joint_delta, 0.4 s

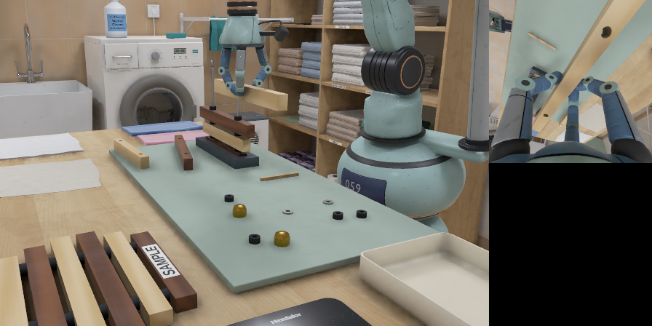R joints 4 8 102 1 64 6, 431 -24 223, -2 2 -100, 98 -18 -2, 14, tips 0 -22 146, 5 10 141, -6 10 141. Torso joints 280. Base. Camera 1039 795 363, -58 -77 -28, -80 60 1

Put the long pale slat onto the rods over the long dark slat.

R633450491503577369486t500519491i491488493m508489493
